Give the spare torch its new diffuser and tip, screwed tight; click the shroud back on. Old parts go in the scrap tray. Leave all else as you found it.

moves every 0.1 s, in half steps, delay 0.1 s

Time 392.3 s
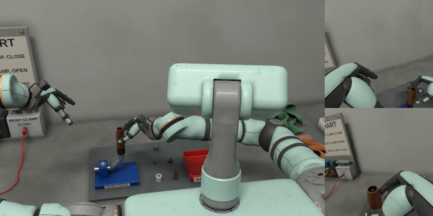C532 R473658464421561493492500600015t513519604i513557606m505537562e583644446 L442627448566574510515500401061t513511603i513411604m505463562e396614352

Rt500504500i500498500
Rt500504500
Rt500506499i501491498
Rt502518494i504477491m500500498
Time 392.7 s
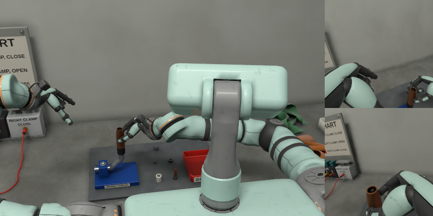C532 R473658464421561493492500600012t513521604i513556606m505537562e583644446 L442627448566574510515500401061t513511603i513411604m505463562e396614352

Rt503530487i506466483m500500497
Rt504533485i506466481
Rt504533485m500500497
R504492498
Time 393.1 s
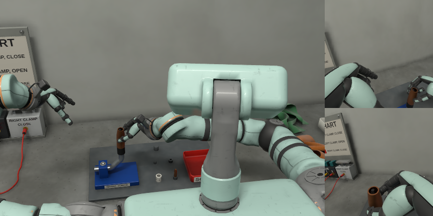C532 R473658464421561493492500600008t513523604i514552605m505537559e583644446 L442627448566574510515500401061t513511603i513411604m505463562e396614352

R504488498m500500497
R505484496
R505482496
R504484498m500500498
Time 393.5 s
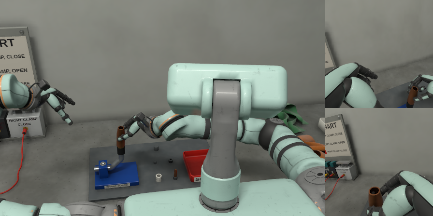C532 R473657464421561493492500600008t512523604i513552605m505537556e583643447 L442627449566574510515499401061t513511603i513411604m505463562e396614352

R504484498
R504488498
Rm500501498
hold
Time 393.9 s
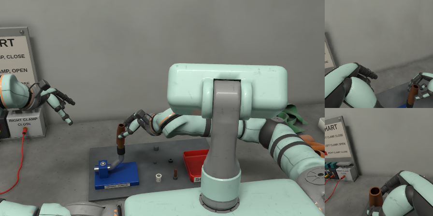C532 R473655464421561493492500600008t512523604i513552605m505537554e583642447 L442626448566574510515500401061t513511603i513411604m505463562e396614352

hold
hold
R501492498498500492500t505530487i506469484
R498482499498500484500t504524491i505475489e481458507
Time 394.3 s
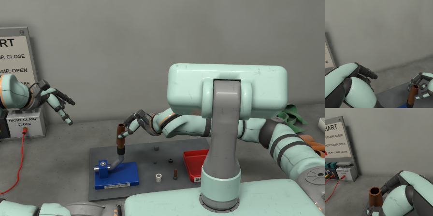C532 R473655464422562493492501600009t512523604i513552605m505538553e583642447 L442627448566574510515500401061t513511603i513411604m505463562e396614352

R498460499499500487500t504520493i504478491e482448505
R501438498t502517495i503481493e491450503
R508428503501500498500t502515495i503483494
R519436507t501514496i503484495
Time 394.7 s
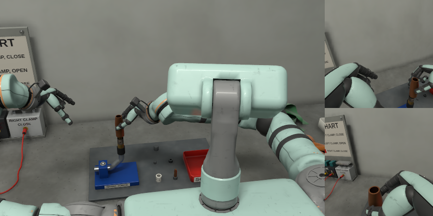C532 R472647464426567492492502600010t514523604i513553605m505538553e580632448 L442626449566574510515500401061t513511603i513411604m505463562e396614352

R543458525500506500500t501513496i503485495
R567484540500512500500t500512497i502486496
R580510546500516500500t500512497i501487496
R580530546500520500500t500511497
